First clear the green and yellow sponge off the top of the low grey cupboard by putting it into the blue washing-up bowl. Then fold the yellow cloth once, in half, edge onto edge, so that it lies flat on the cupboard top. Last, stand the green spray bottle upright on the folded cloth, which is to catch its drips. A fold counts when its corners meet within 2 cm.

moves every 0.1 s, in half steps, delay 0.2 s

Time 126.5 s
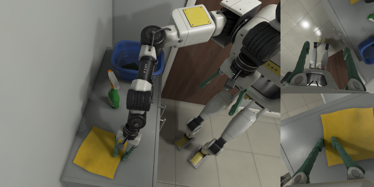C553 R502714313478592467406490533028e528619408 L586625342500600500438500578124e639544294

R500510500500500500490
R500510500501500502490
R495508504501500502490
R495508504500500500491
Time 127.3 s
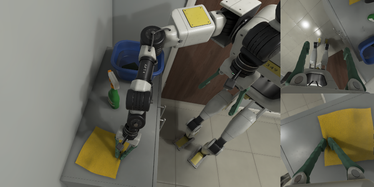C553 R502714313478592467406490533004e528619408 L586626342500600500438500578124e639544294

R500508500
hold
hold
hold
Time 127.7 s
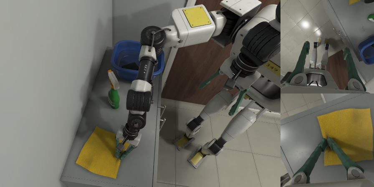C553 R502714313478592467406489533004e528619408 L586625342500600500438500578124e639544294

hold
R503510500
hold
R500508500
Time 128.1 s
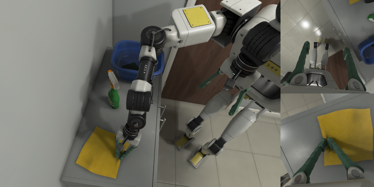C553 R502714313478592467406489533004e528619408 L586626342500600500438500578124e639544294

hold
hold
hold
hold
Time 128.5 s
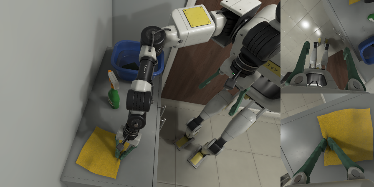C553 R502714313478592467406489533004e528619408 L586625342500600500438500578124e639544294

hold
hold
R503510500
hold
